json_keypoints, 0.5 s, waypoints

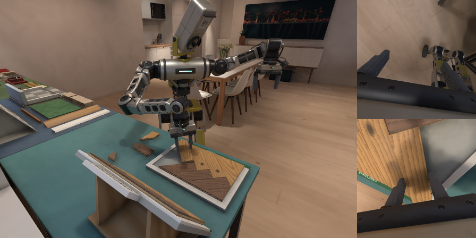R 486 -70 47, 0 10 -100, 0 -100 -10, 49. L 297 396 250, 0 0 -100, 0 -100 0, 110. Base. Camera 1177 -189 531, -89 12 -44, 14 99 -1
{"right": {"points": [486.7, -81.2, 166.1, 486.2, -35.4, 50.0, 486.2, -103.9, 43.4]}, "left": {"points": [297.2, 396.1, 370.5, 297.2, 331.1, 250.5, 297.2, 461.1, 250.5]}, "base": [0.0, 0.0, 0.000]}

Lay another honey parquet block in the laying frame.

{"right": {"points": [489.2, -81.7, 164.2, 488.7, -38.5, 47.8, 488.7, -101.9, 41.7]}, "left": {"points": [297.5, 395.9, 370.4, 297.5, 330.9, 250.4, 297.4, 460.9, 250.4]}}
